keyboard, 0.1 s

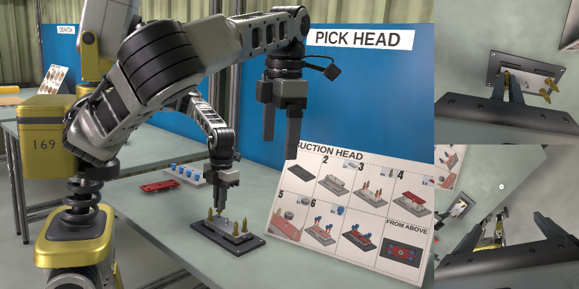R 119 186 684, 0 100 0, 19 0 -98, 110. L 24 488 1067, -1 100 0, 65 0 -76, 10. Base. Camera 563, 1 27 96, 100 -3 0

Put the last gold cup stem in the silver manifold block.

L> f2 x10
